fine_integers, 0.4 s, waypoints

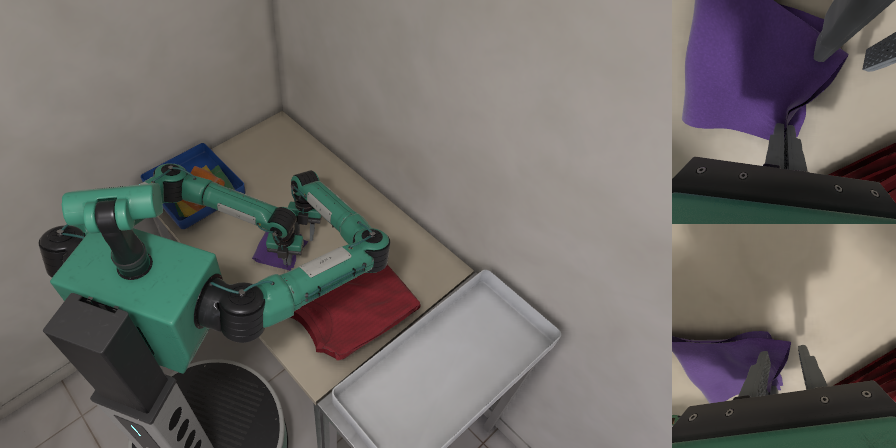R 568 -192 35, -29 -6 -95, 21 -98 0, 37. L 462 -173 22, 0 -1 -100, 21 -98 1, 2. Base. Camera -449 -680 1543, 58 21 -79, 34 -94 0
56774,-19233,3488,30631,3208,-4677,3693,46204,-17343,2225,31165,3298,57,213,0,0,0

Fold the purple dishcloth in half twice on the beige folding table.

56630,-19260,2062,30637,3204,-4663,3793,46200,-17390,2173,31143,3317,-69,114,1,-7,-6
